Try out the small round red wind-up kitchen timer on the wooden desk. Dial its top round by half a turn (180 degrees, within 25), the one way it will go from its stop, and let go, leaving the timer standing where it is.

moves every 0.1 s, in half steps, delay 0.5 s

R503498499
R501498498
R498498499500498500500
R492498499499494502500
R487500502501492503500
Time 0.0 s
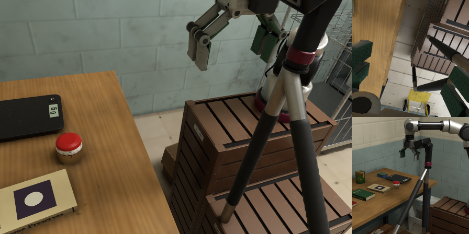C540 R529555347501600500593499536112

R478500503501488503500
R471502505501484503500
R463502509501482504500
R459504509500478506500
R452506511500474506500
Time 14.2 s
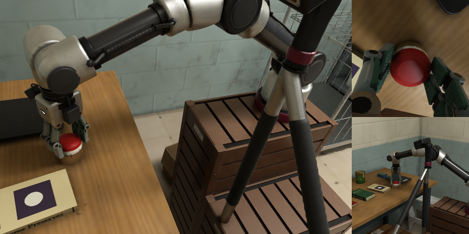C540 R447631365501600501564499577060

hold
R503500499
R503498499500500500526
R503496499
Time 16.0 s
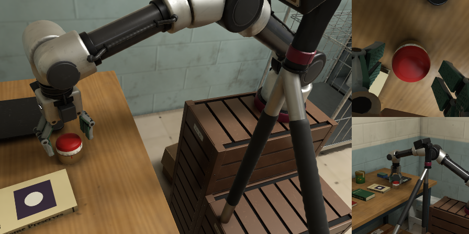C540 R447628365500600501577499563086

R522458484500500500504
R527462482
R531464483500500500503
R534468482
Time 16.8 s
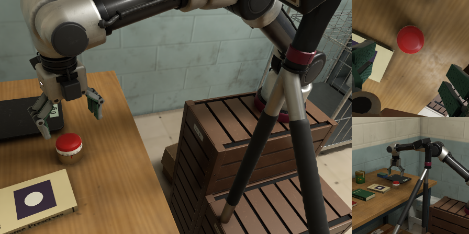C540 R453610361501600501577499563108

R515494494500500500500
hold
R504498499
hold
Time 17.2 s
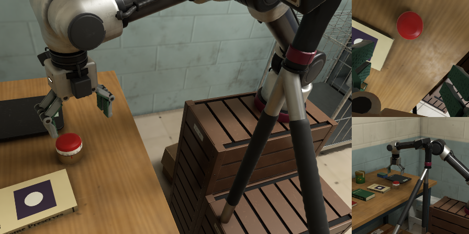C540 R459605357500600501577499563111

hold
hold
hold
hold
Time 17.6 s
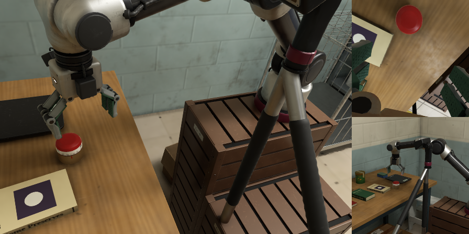C540 R461605356501600501577499563112

hold
hold
hold
hold
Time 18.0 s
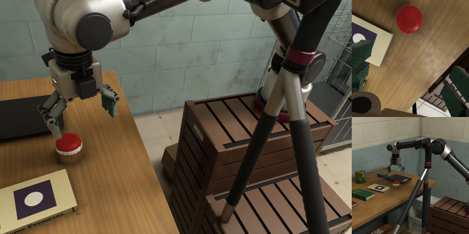C540 R461605356501600501577499563112

hold
hold
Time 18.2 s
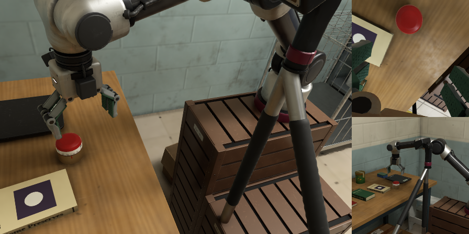C540 R461605356501600501577499563112

hold
hold
hold
hold
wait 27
done
